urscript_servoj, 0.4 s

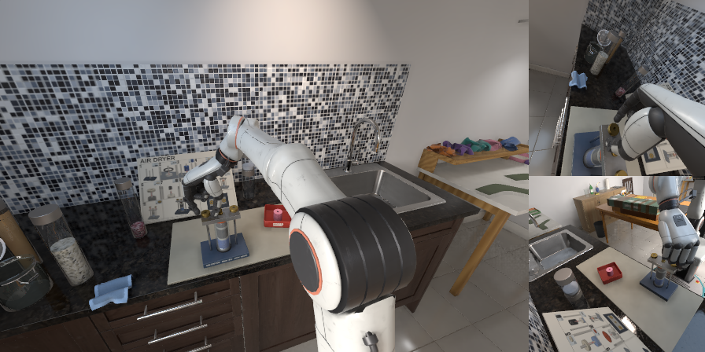R joints -7 13 81 11 79 -87, 630 190 195, 1 0 -100, 45 89 0, 21, tips 21 37 177, 22 97 178, 9 62 105, -14 57 94, -30 55 84. Torso joints 430. Camera 31 136 618, 86 -20 -46, -23 -97 0
servoj([-0.1154, 0.2235, 1.4220, 0.1886, 1.3719, -1.5187])
rq_move(216)
set_thumb([0.021, 0.037, 0.177])
set_index([0.022, 0.097, 0.178])
set_middle([0.009, 0.062, 0.105])
set_ring([-0.014, 0.057, 0.094])
set_little([-0.030, 0.055, 0.084])
set_torso([0.430])

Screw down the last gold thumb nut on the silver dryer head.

servoj([-0.1126, 0.2293, 1.4154, 0.1907, 1.3834, -1.5245])
rq_move(227)
set_thumb([0.021, 0.042, 0.177])
set_index([0.021, 0.093, 0.178])
set_middle([0.009, 0.062, 0.106])
set_ring([-0.014, 0.057, 0.093])
set_little([-0.030, 0.056, 0.084])
